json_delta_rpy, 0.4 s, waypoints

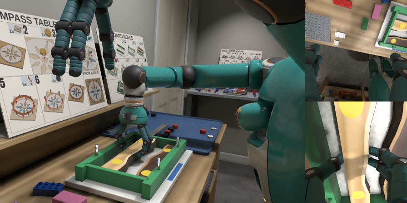R 497 -14 913, -2 0 -100, -98 18 2, 39, tips 0 -27 145, 12 30 146, -12 28 146. L 470 337 1199, 0 0 -100, 0 -100 0, 126, tips 0 75 145, 12 -74 147, -12 -74 147. Base. Camera 298 702 1218, 19 -96 -19, -98 -20 5

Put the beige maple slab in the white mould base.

{"right": {"position": {"x": 0.1, "y": 0.2, "z": -8.1}, "grip": 0.19, "thumb": {"thumb_x": 0.0, "thumb_y": 32.2, "thumb_z": -13.1}, "index": {"index_x": 0.0, "index_y": -27.2, "index_z": -8.6}, "middle": {"middle_x": 0.0, "middle_y": -27.3, "middle_z": -9.6}}, "left": {"position": {"x": -0.3, "y": -0.2, "z": 0.2}}, "base": {"forward": -0.1, "left": -0.2, "turn_left": 0.0}}
